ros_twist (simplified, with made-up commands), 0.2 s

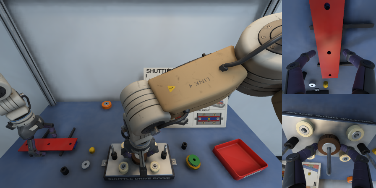R 344 7 65, 21 2 -98, -8 100 1, 51, tips 0 -34 145, 0 33 146. L 412 394 29, 0 -11 -99, 100 2 0, 68, tips 0 43 146, 0 -42 147. Base. Camera 112 2 507, 81 -1 -59, -1 -100 0

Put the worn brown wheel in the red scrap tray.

right_twist: {linear: {x: 0.000, y: -0.001, z: 0.002}, angular: {x: 0.00, y: 0.00, z: 0.00}}
right_gripper: {position: 0.036}
right_thumb: {thumb_x: 0.000, thumb_y: 0.005, thumb_z: 0.000}
right_index: {index_x: 0.000, index_y: -0.008, index_z: -0.002}
left_twist: {linear: {x: 0.000, y: 0.000, z: 0.000}, angular: {x: 0.00, y: 0.00, z: 0.00}}
left_gripper: {position: 0.068}
left_thumb: {thumb_x: 0.000, thumb_y: 0.000, thumb_z: 0.000}
left_index: {index_x: 0.000, index_y: 0.000, index_z: 0.000}
cmd_vel: {linear: {x: 0.000, y: 0.000}, angular: {z: 0.00}}
